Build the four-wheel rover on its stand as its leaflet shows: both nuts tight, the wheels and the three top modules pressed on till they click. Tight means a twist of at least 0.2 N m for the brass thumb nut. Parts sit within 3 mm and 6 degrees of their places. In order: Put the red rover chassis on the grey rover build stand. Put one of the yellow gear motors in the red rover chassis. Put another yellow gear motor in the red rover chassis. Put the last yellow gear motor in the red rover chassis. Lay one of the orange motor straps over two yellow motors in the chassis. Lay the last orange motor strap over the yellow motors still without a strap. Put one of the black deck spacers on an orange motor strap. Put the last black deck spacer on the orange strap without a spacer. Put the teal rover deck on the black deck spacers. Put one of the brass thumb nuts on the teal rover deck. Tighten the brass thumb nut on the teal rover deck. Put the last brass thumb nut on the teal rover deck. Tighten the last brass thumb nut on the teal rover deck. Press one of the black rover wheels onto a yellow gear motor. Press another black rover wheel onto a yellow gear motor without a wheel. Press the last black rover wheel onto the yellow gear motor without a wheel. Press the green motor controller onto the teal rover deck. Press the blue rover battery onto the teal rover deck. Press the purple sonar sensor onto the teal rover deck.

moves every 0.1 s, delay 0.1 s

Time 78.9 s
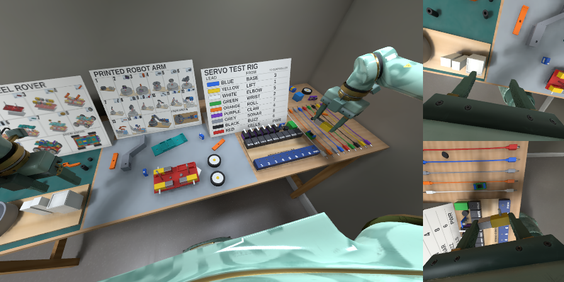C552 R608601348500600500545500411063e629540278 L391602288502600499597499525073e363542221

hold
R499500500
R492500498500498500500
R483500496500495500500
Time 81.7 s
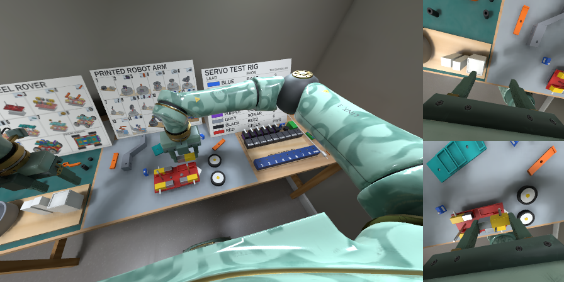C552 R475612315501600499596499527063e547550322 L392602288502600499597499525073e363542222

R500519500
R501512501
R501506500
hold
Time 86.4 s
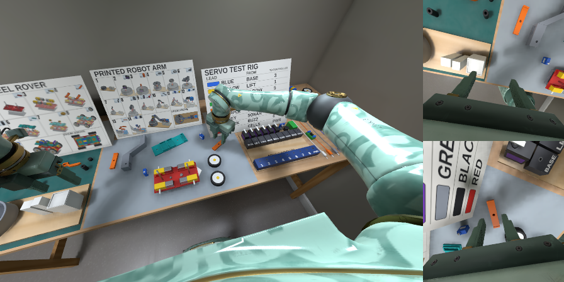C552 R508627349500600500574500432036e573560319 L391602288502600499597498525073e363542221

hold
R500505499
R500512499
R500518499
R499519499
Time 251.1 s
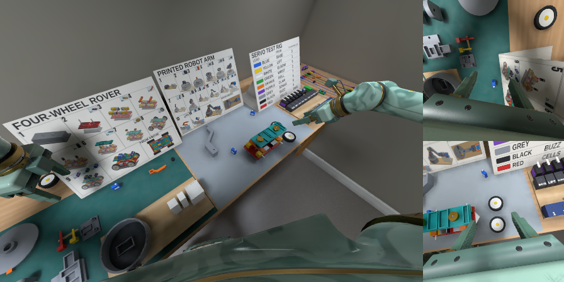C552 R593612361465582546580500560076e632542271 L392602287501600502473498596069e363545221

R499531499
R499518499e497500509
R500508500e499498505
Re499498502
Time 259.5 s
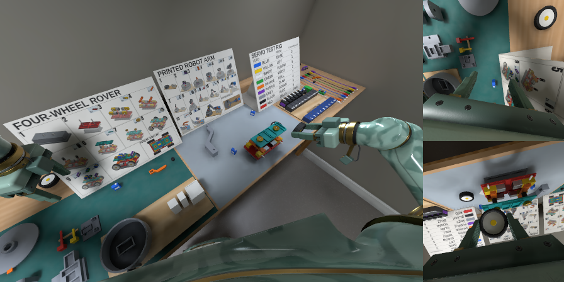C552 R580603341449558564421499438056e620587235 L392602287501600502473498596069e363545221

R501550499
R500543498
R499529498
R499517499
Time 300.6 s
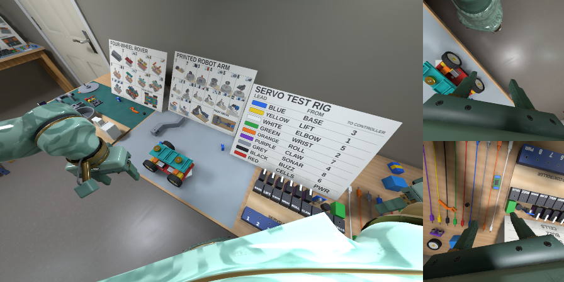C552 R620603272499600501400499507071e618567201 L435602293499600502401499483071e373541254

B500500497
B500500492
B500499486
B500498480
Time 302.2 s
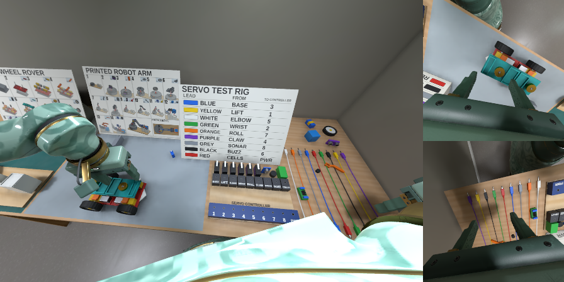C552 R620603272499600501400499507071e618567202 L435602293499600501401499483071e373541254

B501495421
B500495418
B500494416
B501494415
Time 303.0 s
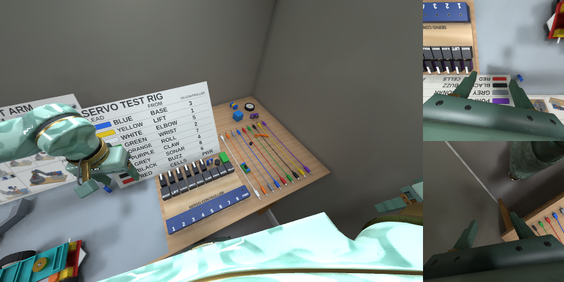C552 R620603272499600501400499507071e618567201 L435602292499600501401499483071e373541254

B501494412
B500494414
B500495415
L500499499500500500500 B501495416
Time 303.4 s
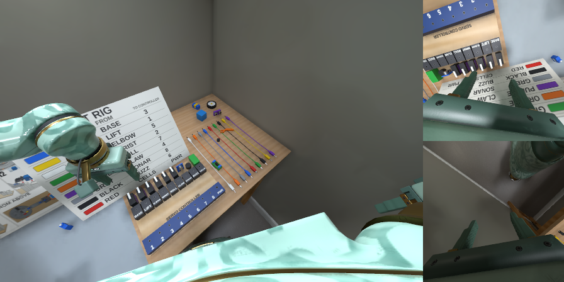C552 R620603272499600501400499507071e617567201 L435602292499600501401499483071e372541254

B501495419
B500495421
B500495424
B501495427
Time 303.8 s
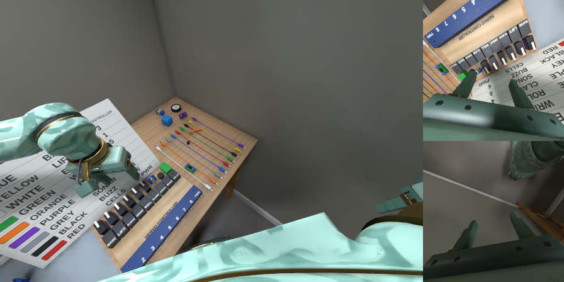C552 R620603272499600501400499507071e617567201 L435602293499600501401499483071e373541254

B501495430
B500496435
B500496439
B501496443
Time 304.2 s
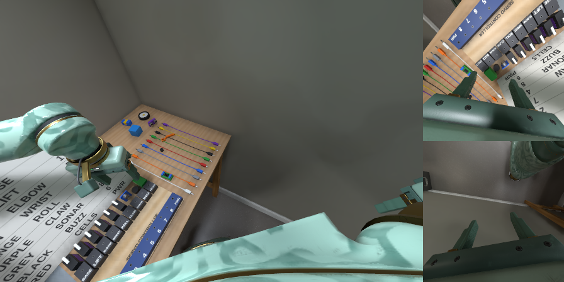C552 R620603272499600501400499507071e618567201 L435602293499600501401499483071e373541254

B501497447
B500497452
B500497458
B500497463
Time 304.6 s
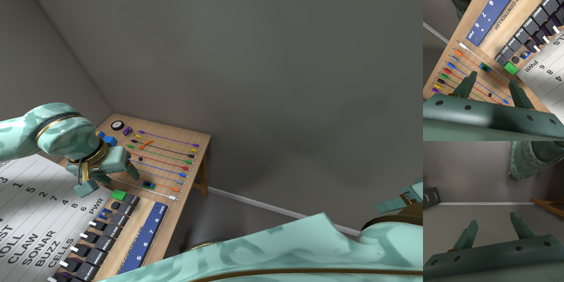C552 R620603272499600501400499507071e618567201 L435602293499600501401499483071e373541254

B500498468
B500499474
B501499480
B501499486
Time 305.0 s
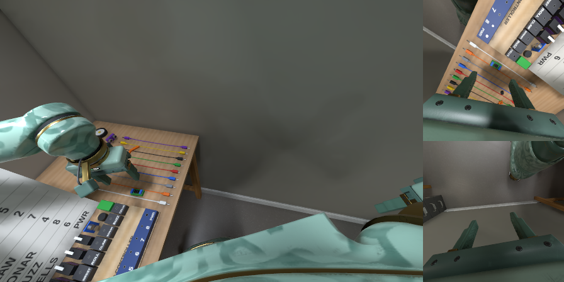C552 R620603272499600501400499507071e618567202 L435602293499600501401499483071e373541254

B500499492
hold
hold
hold
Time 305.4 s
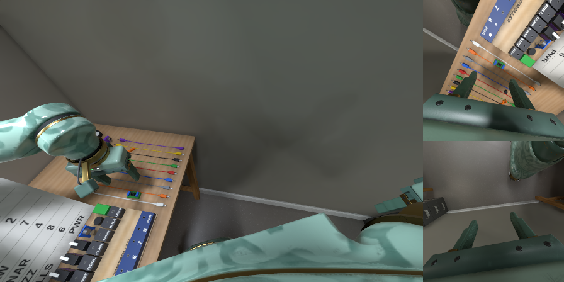C552 R620603272499600501400499507071e617567202 L435602293499600501401499483071e373541254

hold
hold
hold
L495500503499494500500
L488502508498486499500
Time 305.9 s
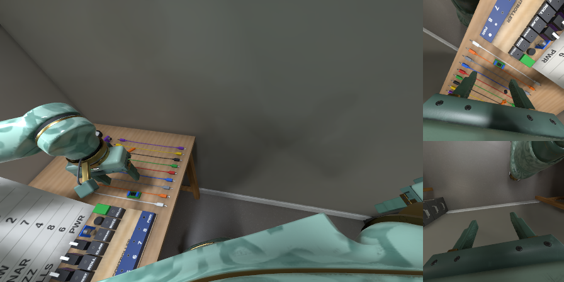C552 R620603272499600501400499507071e618567202 L434602293499600501402499482071e372541254

L479503515496475498500
L472504520494465497500
L468504524493459496500
L467504526494458495505
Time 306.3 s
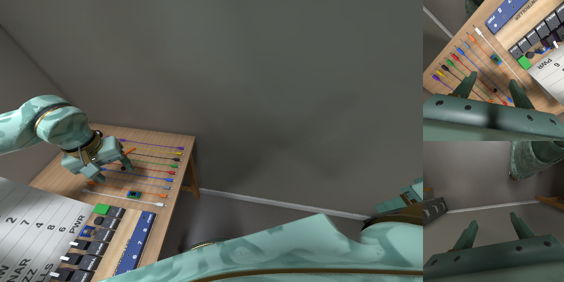C552 R620603272499600501400499507071e618567202 L425604300503600494417499444071e371543251

L466504527495457494500
L466504528496456493500
L466504529498456493500
L467503530499457493500
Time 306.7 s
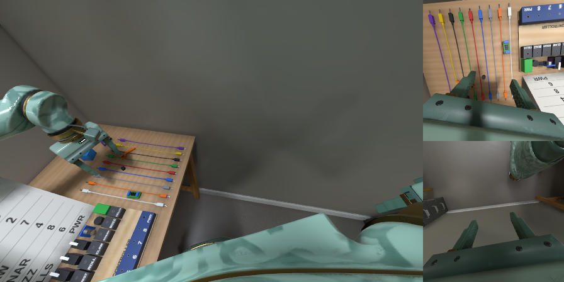C552 R620603272499600501400499507071e618567202 L410605312518598493467499405076e370547248

L466503531500457492500
L464504531501457492500
L464504531503456493500
L464503531504456494500
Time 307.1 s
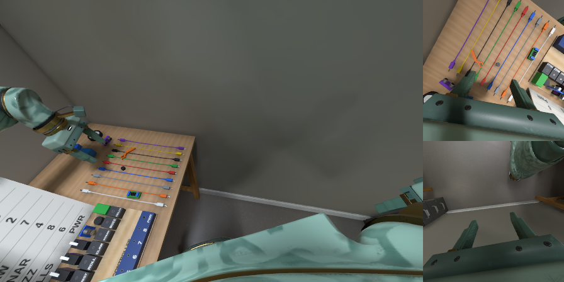C552 R620603272499600501400499507071e618567201 L395607325529595507530498405076e370551247

L463503532506456494500
L462503533507456495500
L461503533507456496500
L461501533508457497500
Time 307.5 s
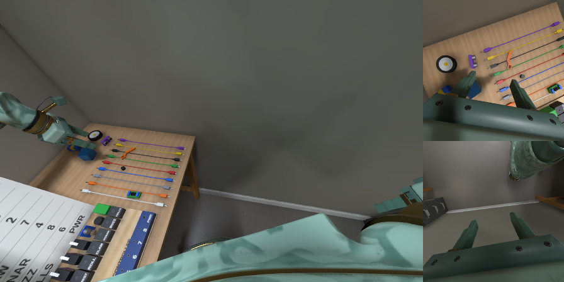C552 R620603272499600501400499507071e618567202 L378609338525591532582498443076e371555247

L461500533509457498500
L461501532509457500500
L462501530509458501500
L465501526508462502500
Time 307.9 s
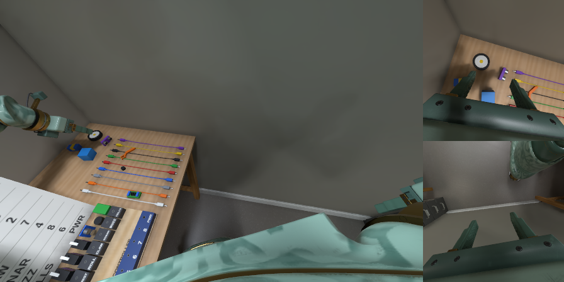C552 R620603272499600501400499507071e618567202 L361610351500586551600498502076e374558252

L474508518506473502500
L484516512504484502500
L492527506502493502500
L496531503
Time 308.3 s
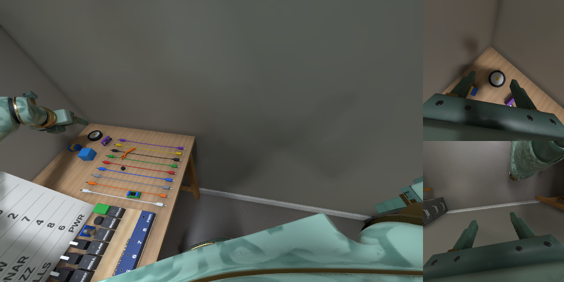C552 R620603272499600501400499507071e617567202 L351614357481582553593498537076e378562258

L500523500
L501515499
L501507499
hold
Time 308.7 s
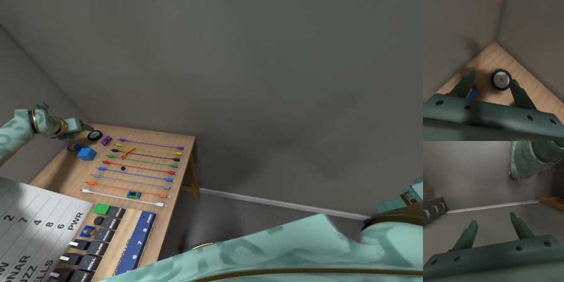C552 R620603272499600501400499507071e617567202 L351623358480582554593499537076e381565259

hold
hold
hold
Le498494502
L500499501e497486504
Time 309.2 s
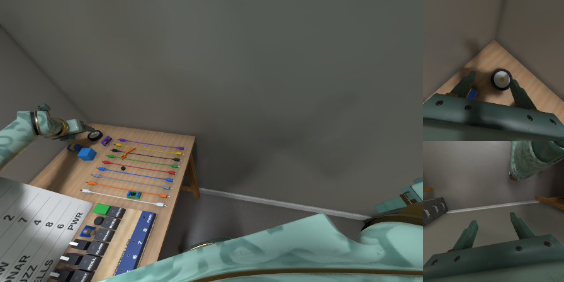C552 R620603272499600501400499507071e618567202 L351623357480582554593499537076e380564259

Le497483505
L500499500e497483504
Le498484504
Le499484505
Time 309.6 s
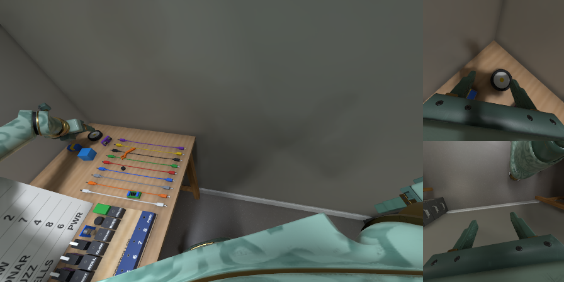C552 R620603272499600501400499507071e618567201 L351623358479582554593499537076e379557261

Le500484506
Le501484507
Le502484507
Le503485507
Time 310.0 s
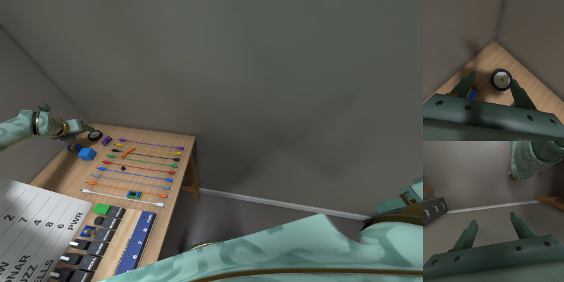C552 R620603272499600501400499507071e618567202 L351623358480582554593499537076e380550263

Le504486508
Le505486508
Le506487509
hold
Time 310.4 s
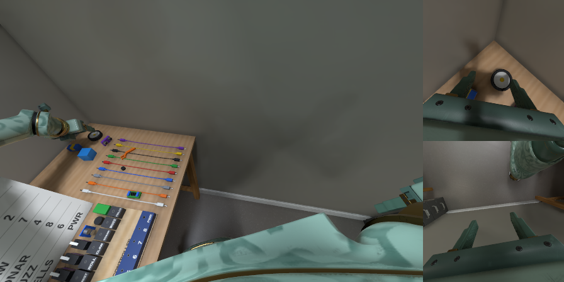C552 R620603272499600501400499507071e618567202 L351623358480582554593499537076e382545267

Le503494504
hold
hold
hold
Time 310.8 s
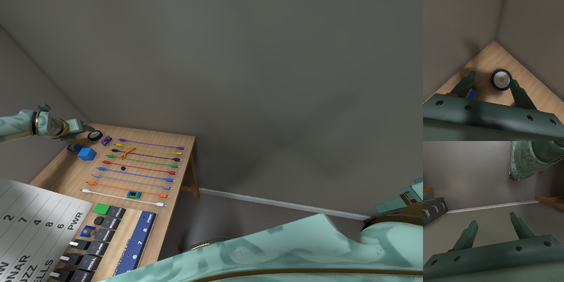C552 R620603272499600501400499507071e618567201 L351623358480582554593499537076e382543268

L500492499
L499481498e493489492
L500465499e489484487
L501451500500499500500e487482485
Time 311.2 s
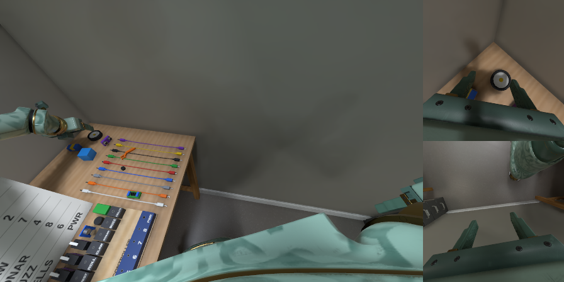C552 R620603272499600501400499507071e618567201 L351618357480582554593499537076e380539265

L501443501500498500500e489480485
L502441501501495500500e493476489
L505444504503486502500e500474495
L507451507506476504500e507478506
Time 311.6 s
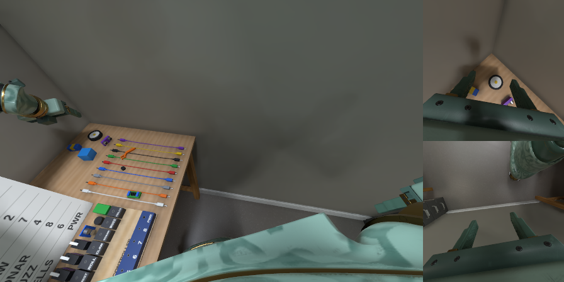C552 R620603272499600501400499507071e618567202 L352594358476581554591499543076e377529260

L508474510507471505500e514490516
L507500511507471506500
L504530508504478505500
L502548505503487503500
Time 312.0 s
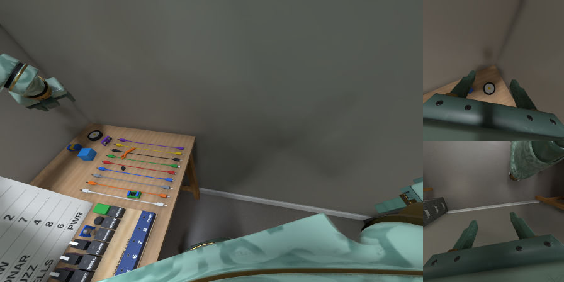C552 R620603272499600501400499507071e617567202 L355587361450573546568499574076e384529269

L501559500
L501559499
L501554499
L501546500
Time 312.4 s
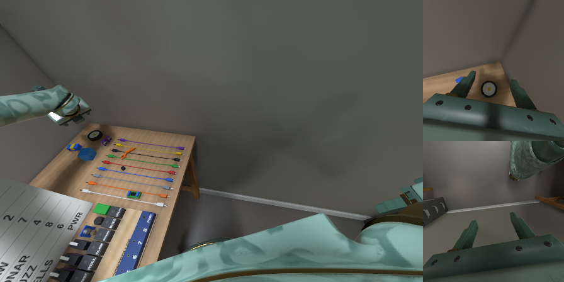C552 R620603272499600501400499507071e618567202 L355611362446572543562499579076e388543274

L500532499
L501518499
L501507500
hold
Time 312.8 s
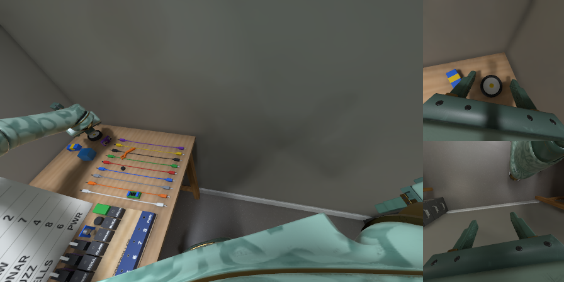C552 R620603272499600501400499507071e618567201 L355623362446572544562499579076e391550275

hold
hold
L500500499
L500500499500500500489
hold
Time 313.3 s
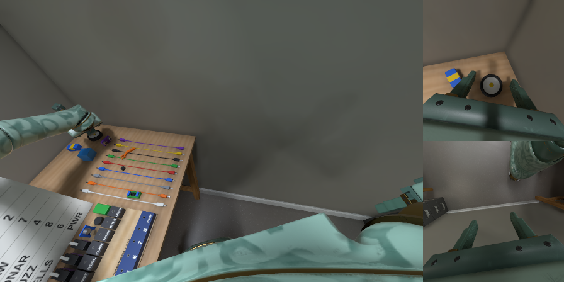C552 R620603272499600501400499507071e618567201 L356623362446572544562499579070e391550275

L500500500
L501504501500502501500
L502509501500503501500
L501514501500503500500
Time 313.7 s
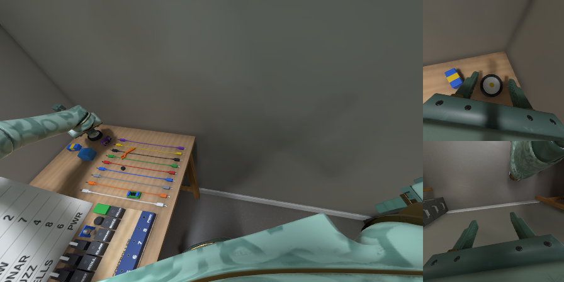C552 R620603272499600501400499507071e618567201 L356624362446571545563500577065e391551275

L500517500
L499517500
L499513500
L500509499
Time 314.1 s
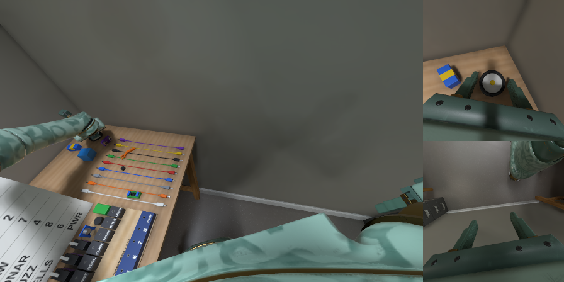C552 R620603272499600501400499507071e618567201 L356631362447572545565499576065e394557276

L500506499
hold
hold
hold
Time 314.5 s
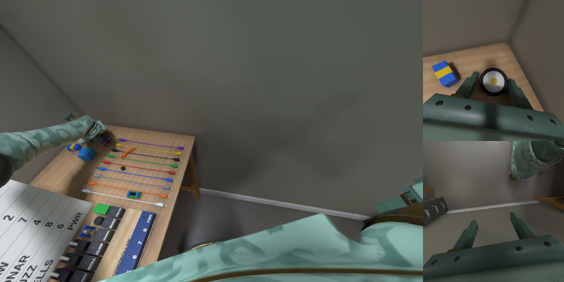C552 R620603272499600501400499507071e618567201 L356633362447572546565499576065e395558276

L500500499500500500483
hold
hold
L499499500
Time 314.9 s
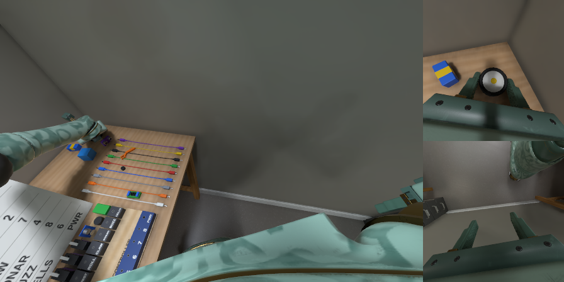C552 R620603272499600501400499507071e618567201 L356633362447572546565499576057e394558276

hold
hold
hold
L500491500
L500480500
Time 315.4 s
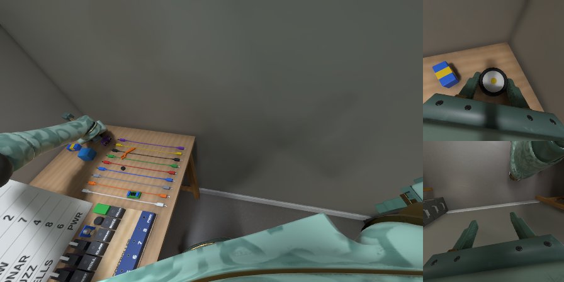C552 R620603272499600501400499507071e618567201 L356633362447572545565499576057e394557276

L501463501
L501448501e485460495
L500439500
L499436498
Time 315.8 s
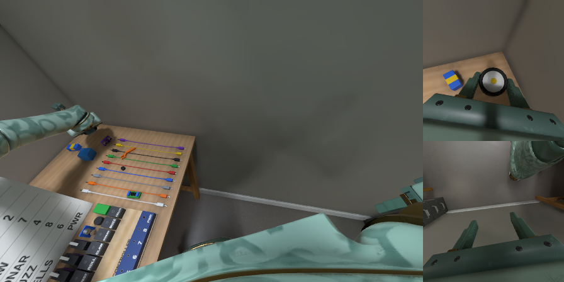C552 R620603272499600501400499507071e618567201 L356616363447571546565499576057e388542273

L501436494
L503438489
L506441477
L508445465
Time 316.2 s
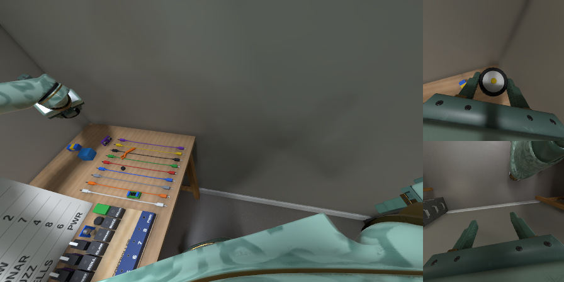C552 R620603272499600501400499507071e618567201 L357589359447571546565499576057e381525264

L509447457e482463458
L510450453e483471456
L512457451e483483455
L512465452
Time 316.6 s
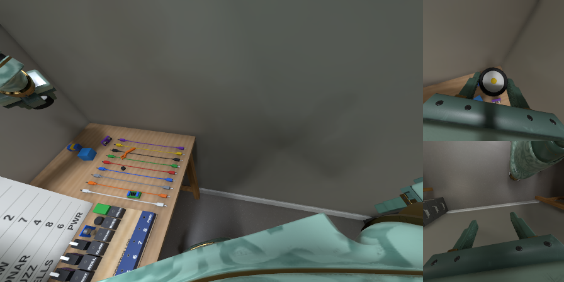C552 R620603272499600501400499507071e618567202 L361568341447571546565499576057e373514245

L509478462
L506490474
L504498488
L501499496
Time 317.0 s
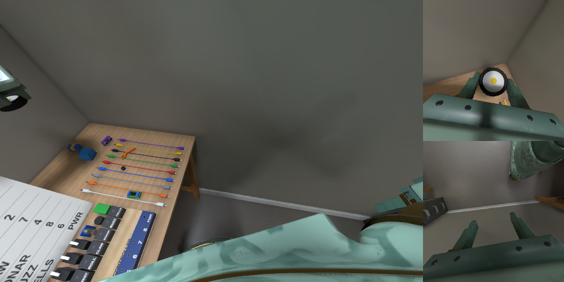C552 R620603272499600501400499507071e618567202 L365560327447571546565499576057e370513235

hold
L500500500
hold
B499500504
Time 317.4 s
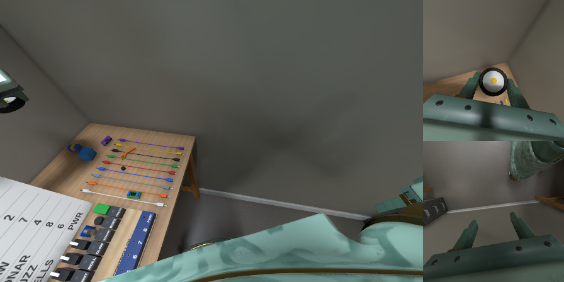C552 R620603272499600501400499507071e618567202 L365560327447572545565499576057e370513235

B499500512
B498501521
B497501530
B495501538
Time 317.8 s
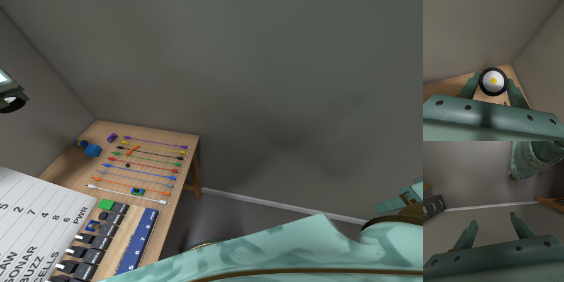C552 R620603272499600501400499507071e618567201 L365560327447572545565499576057e370513235

L500499499 B494502546
B494502554
B493502560
B492502566
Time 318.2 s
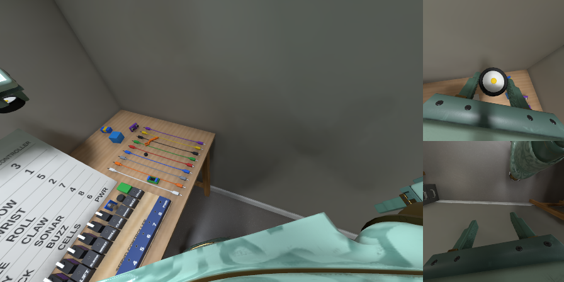C552 R620603272499600501400499507071e618567201 L365560327447572546565499576057e370513235

B492502572
B491502577
B491502579
B491502581
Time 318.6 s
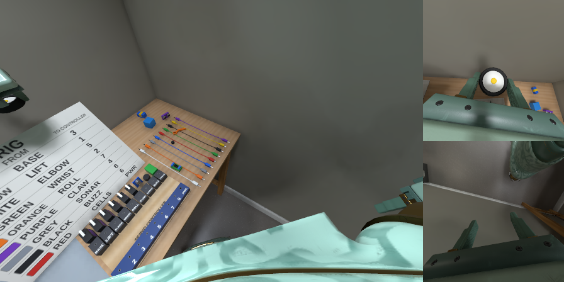C552 R620603272499600501400499507071e618567202 L365560327447572546565499576057e370513235

B490502583
B490502585
B490502584
B490502582
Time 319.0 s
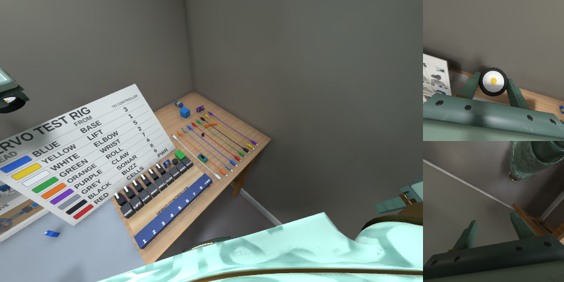C552 R620603272499600501400499507071e618567202 L365560327447572546565499576057e370513235

B491502580
B491502577
B492502573
B492502568
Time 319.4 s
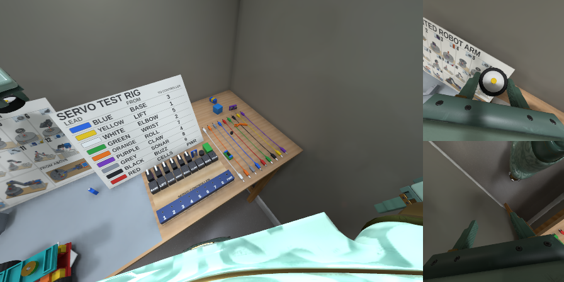C552 R620603272499600501400499507071e618567202 L365560327447572546565499576057e370513235

B493502561
B494502554
B495502548
B495501540
